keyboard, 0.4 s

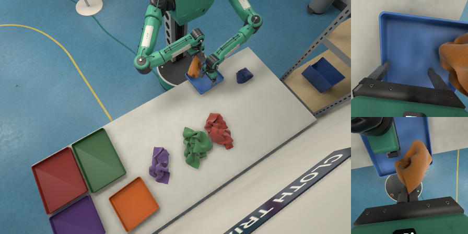R 120 1112 863, 0 100 0, -85 0 -53, 2. L 223 1214 753, 1 100 -1, -53 1 85, 106. Base. Camera 2015, -1 94 35, 100 1 0

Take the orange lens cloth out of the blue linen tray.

R> a8 w14 x2 L> a9 w13 z2
